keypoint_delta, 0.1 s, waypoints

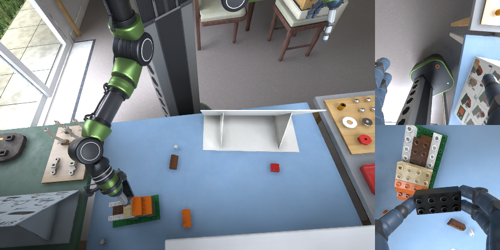R -294 704 163, 0 100 2, -51 -2 86, 57, tips 0 -37 144, 12 37 147, -12 37 147. L 463 535 737, 0 100 0, 4 0 -100, 126, tips 0 75 145, 12 -74 147, -12 -74 147. Base. Camera 863, -9 86 51, 99 10 0

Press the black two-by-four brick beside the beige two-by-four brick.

R475502469482499505521501491t500529491i500475494m500475494 L500500500 B500500500
